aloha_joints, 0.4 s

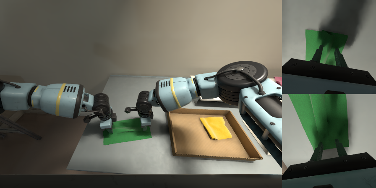R joints 112 8 -121 91 94 -59 -18, 441 -18 30, -3 0 -100, 99 14 -3, 40. L joints 112 35 -121 108 -96 61 -8, 427 172 30, -3 0 -100, 99 15 -3, 38. Torso joints 459. Base. Head 0 46. Camera 162 0 577, 70 0 -72, 0 -100 0
[1.951, 0.610, -2.111, 1.880, -1.684, 1.073, -0.140, 0.35, 1.961, 0.144, -2.115, 1.586, 1.647, -1.038, -0.312, 0.37, 0.459, 0.000, 0.000, 0.000, -0.001, 0.798]

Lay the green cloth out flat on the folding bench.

[1.921, 0.602, -2.120, 1.859, -1.711, 1.054, -0.138, 0.35, 1.931, 0.136, -2.127, 1.565, 1.622, -1.021, -0.310, 0.37, 0.459, 0.000, 0.000, 0.000, -0.001, 0.798]
